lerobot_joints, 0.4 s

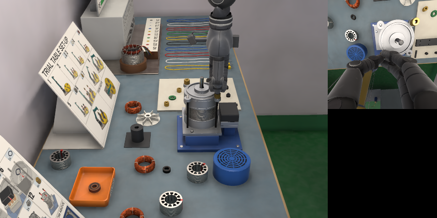R joints 134 33 -128 126 -61 22 -106, 611 -162 200, 0 -1 -100, 22 -98 1, 0, tips 0 -7 175, 15 6 178, -15 6 178. Torso joints 662. Base. Camera 383 782 727, 33 -78 -53, -93 -37 -3
{"j1.pos": 133.5, "j2.pos": 33.0, "j3.pos": -127.8, "j4.pos": 126.4, "j5.pos": -60.8, "j6.pos": 22.1, "j7.pos": -105.8, "grip.pos": 0, "thumb_x.pos": 0.0, "thumb_y.pos": -7.0, "thumb_z.pos": 175.5, "index_x.pos": 15.2, "index_y.pos": 5.7, "index_z.pos": 177.7, "middle_x.pos": -15.2, "middle_y.pos": 5.6, "middle_z.pos": 177.9, "t1.pos": 662.3, "forward.pos": 0.0, "left.pos": 0.0, "turn_left.pos": 0.0}

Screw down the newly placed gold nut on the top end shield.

{"j1.pos": 135.0, "j2.pos": 32.6, "j3.pos": -129.9, "j4.pos": 126.9, "j5.pos": -58.4, "j6.pos": 22.2, "j7.pos": -150.2, "grip.pos": 0, "thumb_x.pos": 0.0, "thumb_y.pos": -6.3, "thumb_z.pos": 174.5, "index_x.pos": 15.2, "index_y.pos": 4.6, "index_z.pos": 177.4, "middle_x.pos": -15.2, "middle_y.pos": 4.3, "middle_z.pos": 177.5, "t1.pos": 662.9, "forward.pos": 0.1, "left.pos": 0.0, "turn_left.pos": 0.0}
